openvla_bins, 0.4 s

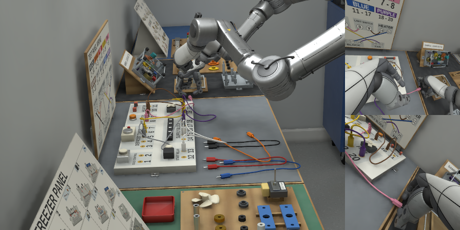R 70 -80 2308, 6 94 35, -99 10 -10, 12, tips 16 31 123, 18 71 124, 7 47 80, -11 43 71. L 69 -183 2080, 35 32 88, 90 -39 -21, 11, tips 15 -31 134, 16 -70 136, 7 -47 80, -11 -44 71. Base. Camera 734, -5 -94 -34

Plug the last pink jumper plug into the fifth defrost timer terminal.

128 135 130 128 128 128 30 128 128 128 128 128 128 128 128 128 128 128 128 128 128 128 128 128 128 27 128 128 128 128 128 128 128 128 128 128 128 128 128 128 128
